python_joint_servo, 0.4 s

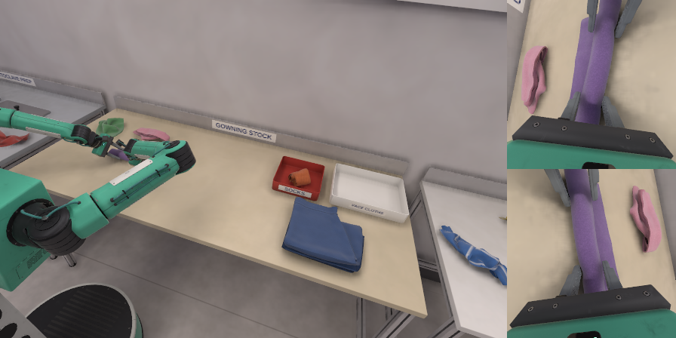R joints 102 29 -116 101 -119 40 -4, 683 -41 33, 53 35 -77, 83 -3 56, 42. L joints 101 37 -115 102 -114 37 -17, 689 100 35, 52 -37 -77, -82 2 -57, 42. Torso joints 530. Base. Camera -236 -860 901, 76 18 -62, 29 -96 7
right.servo_j([1.772, 0.500, -2.030, 1.761, -2.081, 0.693, -0.065])
right.gripper.move(0.042)
left.servo_j([1.754, 0.645, -2.010, 1.778, -1.997, 0.641, -0.301])
left.gripper.move(0.042)
torso.move(0.530)
base.move(0.000, 0.000, 0.000)

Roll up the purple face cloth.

right.servo_j([1.766, 0.499, -2.032, 1.758, -2.089, 0.693, -0.063])
right.gripper.move(0.028)
left.servo_j([1.748, 0.644, -2.011, 1.776, -2.010, 0.640, -0.297])
left.gripper.move(0.028)
